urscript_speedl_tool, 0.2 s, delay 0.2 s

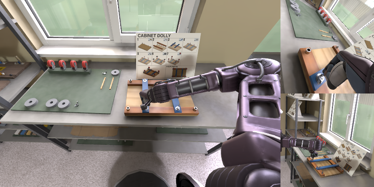R 21 487 351, -1 100 0, -50 0 87, 0, tips 18 37 68, 15 38 104, 5 37 62, -8 34 56, -19 33 50. Base. Head -15 49. Camera 558, 0 75 66, 100 0 0

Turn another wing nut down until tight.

speedl(in_tool([-0.013, -0.056, 0.001, 0.00, 0.00, 0.00]), a=5)
rq_move(255)
set_thumb([0.000, 0.000, 0.000])
set_index([-0.001, 0.011, 0.002])
set_middle([0.000, 0.000, 0.000])
set_ring([0.000, 0.000, 0.000])
set_little([0.000, 0.000, 0.000])
set_base([0.000, 0.000, 0.00])
set_head([0.00, 0.00])
